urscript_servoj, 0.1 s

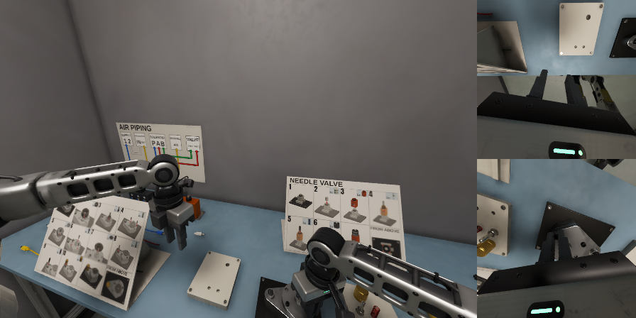R joints 73 10 -91 82 74 -84 -153, 436 11 70, 0 0 -100, -72 70 0, 9. L joints 104 86 -100 124 93 -92 38, 328 357 213, 0 0 -100, 0 -100 0, 35. Torso joints 468. Base. Camera 121 46 563, 82 47 -33, 49 -87 0
servoj([1.2769, 0.1805, -1.5898, 1.4361, 1.2922, -1.4650, -2.6674]) # right
rq_move(235) # right
servoj([1.8206, 1.5080, -1.7540, 2.1659, 1.6233, -1.6127, 0.6578]) # left
rq_move(173) # left
set_torso([0.468])
set_base([0.000, 0.000, 0.0000])

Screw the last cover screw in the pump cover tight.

servoj([1.2444, 0.1808, -1.5462, 1.4358, 1.2577, -1.4962, -2.2321]) # right
rq_move(254) # right
rq_move(174) # left
set_base([0.000, 0.000, -0.0003])
